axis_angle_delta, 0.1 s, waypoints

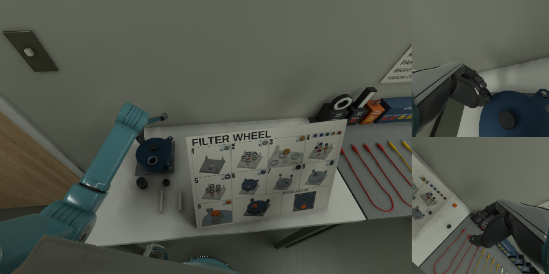R 468 -438 343, 0 0 -100, 92 39 0, 34, tips 15 22 125, 24 72 125, 6 71 125. L 497 335 68, 0 0 -100, -62 -79 0, 20, tips 15 -29 125, 24 -64 126, 7 -64 126. Base. Head 10 52. Camera 121 13 620, 60 11 -79, 18 -98 0

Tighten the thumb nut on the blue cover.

right position: 0.0 0.0 0.0; rotation: 0.46 0.01 -0.89 0.2; thumb: 0.0 0.0 0.0; index: 0.0 0.0 0.0; middle: 0.0 0.0 0.0
left position: -0.1 0.1 -0.1; rotation: 0.00 0.00 -1.00 11.5; gripper: 0.5; thumb: 0.0 -0.5 0.0; index: -0.1 0.2 -0.1; middle: 0.0 0.2 -0.1
base: 0.0 0.0 0.0
head: -0.3 0.1
